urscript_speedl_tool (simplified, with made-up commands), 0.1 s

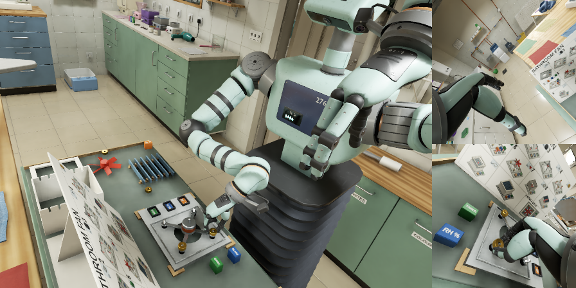R 76 609 562, 0 100 -1, -94 -1 -33, 7, tips 15 26 104, 13 53 105, 6 38 52. L 152 144 261, 0 100 0, 76 0 65, 81, tips 13 10 103, 18 -89 104, 3 -90 105. Base. Camera 1512, 7 51 86, 99 -14 0

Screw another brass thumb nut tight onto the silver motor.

right: speedl(in_tool([0.001, 0.008, 0.001, 0.00, -0.03, -0.74]), a=5)
right: rq_move(237)
right: set_thumb([0.000, -0.040, 0.010])
right: set_index([-0.010, 0.044, 0.012])
right: set_middle([0.000, 0.000, 0.000])
left: speedl(in_tool([0.000, 0.000, 0.000, 0.00, 0.00, 0.00]), a=5)
left: rq_move(0)
left: set_thumb([0.000, 0.000, 0.000])
left: set_index([0.000, 0.000, 0.000])
left: set_middle([0.000, 0.000, 0.000])
set_base([0.000, 0.000, 0.00])
